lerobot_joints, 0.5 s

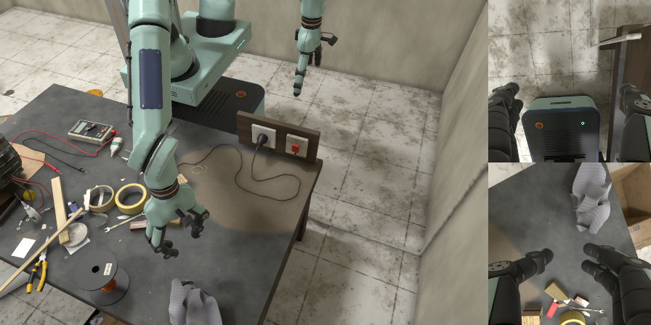R joints 27 34 -40 81 0 56 39, 436 -761 547, 7 -9 -99, -49 -87 4, 45, tips 0 -37 176, 15 31 177, -15 31 177. L joints -50 46 -23 95 -17 61 107, 527 -76 596, 0 0 -100, 0 -100 0, 152, tips 0 92 177, 15 -91 178, -15 -91 178. Torso joints 136. Camera 776 -1068 1305, -30 59 -75, 91 41 -4
{"right_j1.pos": 26.6, "right_j2.pos": 33.7, "right_j3.pos": -39.8, "right_j4.pos": 80.8, "right_j5.pos": -0.3, "right_j6.pos": 56.3, "right_j7.pos": 39.3, "right_grip.pos": 30, "right_thumb_x.pos": 0.0, "right_thumb_y.pos": -37.2, "right_thumb_z.pos": 175.8, "right_index_x.pos": 15.2, "right_index_y.pos": 30.6, "right_index_z.pos": 177.1, "right_middle_x.pos": -15.2, "right_middle_y.pos": 30.6, "right_middle_z.pos": 177.1, "left_j1.pos": -50.5, "left_j2.pos": 46.4, "left_j3.pos": -22.6, "left_j4.pos": 94.7, "left_j5.pos": -17.3, "left_j6.pos": 61.3, "left_j7.pos": 106.9, "left_grip.pos": 100, "left_thumb_x.pos": 0.0, "left_thumb_y.pos": 92.0, "left_thumb_z.pos": 176.6, "left_index_x.pos": 15.2, "left_index_y.pos": -90.6, "left_index_z.pos": 178.0, "left_middle_x.pos": -15.2, "left_middle_y.pos": -90.6, "left_middle_z.pos": 178.0, "t1.pos": 135.8}

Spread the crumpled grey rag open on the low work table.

{"right_j1.pos": 26.5, "right_j2.pos": 34.9, "right_j3.pos": -41.1, "right_j4.pos": 80.0, "right_j5.pos": 1.7, "right_j6.pos": 55.2, "right_j7.pos": 44.1, "right_grip.pos": 33, "right_thumb_x.pos": 0.0, "right_thumb_y.pos": -37.2, "right_thumb_z.pos": 176.8, "right_index_x.pos": 15.2, "right_index_y.pos": 35.6, "right_index_z.pos": 178.1, "right_middle_x.pos": -15.2, "right_middle_y.pos": 35.6, "right_middle_z.pos": 178.1, "left_j1.pos": -50.4, "left_j2.pos": 46.4, "left_j3.pos": -22.6, "left_j4.pos": 94.6, "left_j5.pos": -17.3, "left_j6.pos": 61.4, "left_j7.pos": 106.8, "left_grip.pos": 100, "left_thumb_x.pos": 0.0, "left_thumb_y.pos": 92.1, "left_thumb_z.pos": 176.6, "left_index_x.pos": 15.2, "left_index_y.pos": -90.6, "left_index_z.pos": 178.0, "left_middle_x.pos": -15.2, "left_middle_y.pos": -90.6, "left_middle_z.pos": 178.0, "t1.pos": 135.8}
